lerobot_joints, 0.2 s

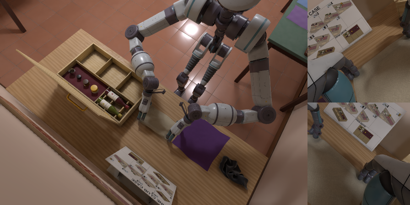R joints 67 41 -59 109 31 -70 46, 717 -105 840, 1 0 -100, 97 23 1, 89, tips 21 2 153, 30 110 154, 6 113 154. L joints 71 46 -65 111 30 -70 58, 711 147 840, 2 0 -100, -100 9 -2, 93, tips 22 -2 153, 30 -115 155, 6 -115 154. Torso joints 480. Base. Camera 1156 166 2197, -36 -18 -91, -59 80 8
{"right_j1.pos": 66.8, "right_j2.pos": 40.9, "right_j3.pos": -59.1, "right_j4.pos": 108.8, "right_j5.pos": 31.2, "right_j6.pos": -70.1, "right_j7.pos": 46.2, "right_grip.pos": 74, "right_thumb_x.pos": 20.9, "right_thumb_y.pos": 2.2, "right_thumb_z.pos": 153.1, "right_index_x.pos": 29.9, "right_index_y.pos": 109.6, "right_index_z.pos": 154.5, "right_middle_x.pos": 5.6, "right_middle_y.pos": 112.7, "right_middle_z.pos": 154.1, "left_j1.pos": 70.7, "left_j2.pos": 46.4, "left_j3.pos": -65.4, "left_j4.pos": 111.2, "left_j5.pos": 29.7, "left_j6.pos": -70.1, "left_j7.pos": 57.8, "left_grip.pos": 78, "left_thumb_x.pos": 21.9, "left_thumb_y.pos": -2.5, "left_thumb_z.pos": 152.6, "left_index_x.pos": 30.0, "left_index_y.pos": -115.4, "left_index_z.pos": 154.5, "left_middle_x.pos": 6.4, "left_middle_y.pos": -115.5, "left_middle_z.pos": 154.3, "t1.pos": 479.6, "forward.pos": 0.0, "left.pos": 0.0, "turn_left.pos": 0.0}

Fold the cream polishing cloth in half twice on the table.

{"right_j1.pos": 66.8, "right_j2.pos": 40.9, "right_j3.pos": -59.1, "right_j4.pos": 108.6, "right_j5.pos": 31.1, "right_j6.pos": -69.9, "right_j7.pos": 46.2, "right_grip.pos": 61, "right_thumb_x.pos": 21.7, "right_thumb_y.pos": 13.6, "right_thumb_z.pos": 154.0, "right_index_x.pos": 30.0, "right_index_y.pos": 103.8, "right_index_z.pos": 154.5, "right_middle_x.pos": 5.6, "right_middle_y.pos": 108.2, "right_middle_z.pos": 154.2, "left_j1.pos": 70.7, "left_j2.pos": 46.4, "left_j3.pos": -65.4, "left_j4.pos": 111.0, "left_j5.pos": 29.7, "left_j6.pos": -70.0, "left_j7.pos": 57.7, "left_grip.pos": 81, "left_thumb_x.pos": 21.9, "left_thumb_y.pos": -0.1, "left_thumb_z.pos": 152.2, "left_index_x.pos": 30.6, "left_index_y.pos": -119.9, "left_index_z.pos": 153.1, "left_middle_x.pos": 5.4, "left_middle_y.pos": -114.5, "left_middle_z.pos": 155.3, "t1.pos": 479.4, "forward.pos": 0.0, "left.pos": -0.2, "turn_left.pos": 0.0}
